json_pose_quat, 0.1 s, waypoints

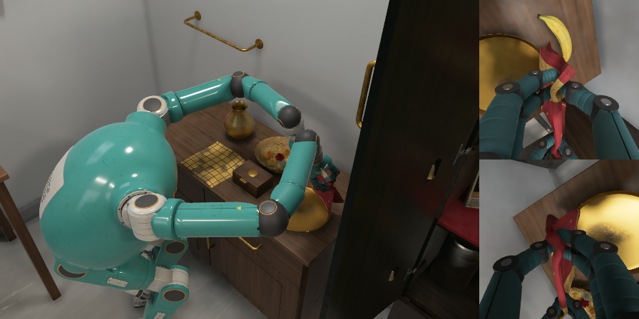R 673 -44 169, 41 9 -91, -89 -20 -42, 0, tips 0 -10 145, 12 4 146, -12 4 147. L 647 77 170, 41 8 -91, 89 19 42, 0, tips 0 5 146, 12 -9 146, -12 -8 146. Base. Camera 270 -1040 1213, 8 74 -67, 99 -12 -1
{"right": {"position": [0.673, -0.044, 0.169], "rotation": [0.167, -0.763, 0.609, -0.133], "gripper": 0.000, "thumb": [0.000, -0.010, 0.145], "index": [0.012, 0.004, 0.146], "middle": [-0.012, 0.004, 0.147]}, "left": {"position": [0.647, 0.077, 0.170], "rotation": [0.136, 0.614, 0.760, 0.165], "gripper": 0.000, "thumb": [0.000, 0.005, 0.146], "index": [0.012, -0.009, 0.146], "middle": [-0.012, -0.008, 0.146]}, "base": [0.000, 0.000, 0.000]}

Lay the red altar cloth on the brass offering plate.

{"right": {"position": [0.696, -0.037, 0.148], "rotation": [0.170, -0.771, 0.599, -0.134], "thumb": [0.000, 0.006, 0.137], "index": [0.012, -0.008, 0.140], "middle": [-0.012, -0.009, 0.140]}, "left": {"position": [0.665, 0.083, 0.148], "rotation": [0.133, 0.603, 0.768, 0.166], "thumb": [0.000, -0.012, 0.137], "index": [0.012, 0.004, 0.141], "middle": [-0.012, 0.004, 0.141]}, "base": [0.000, 0.000, 0.001]}
